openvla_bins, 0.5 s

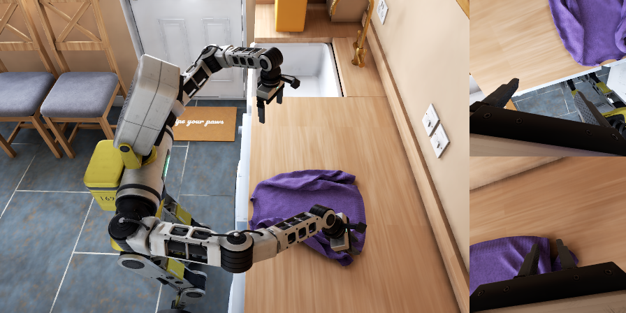R 386 287 1100, 64 54 54, -13 77 -63, 34. L 130 -168 1231, 8 66 75, -57 65 -51, 110. Base. Camera 1998, -4 -64 -77

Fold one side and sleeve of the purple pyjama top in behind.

140 141 144 128 128 128 79 128 128 128 128 128 128 255 128 128 128
